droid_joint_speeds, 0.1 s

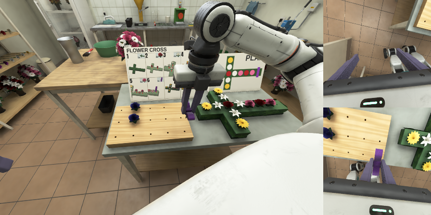R joints 93 61 -70 127 105 -106 89, 342 -243 129, 0 1 -100, -35 -94 -1, 25. L joints 109 69 -81 119 -70 109 -126, 352 308 175, 0 0 -100, 0 -100 0, 128. Torso joints 353. Base. Head -26 46. Camera 142 -35 426, 62 -30 -73, -44 -90 0

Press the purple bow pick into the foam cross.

[-0.11, 0.80, 0.15, 0.02, -0.01, -0.08, -0.78, 1.00, 0.00, 0.00, 0.00, 0.00, 0.00, 0.00, 0.00, 0.00, 0.000, 0.000, 0.000, 0.00, 0.00, 0.00]
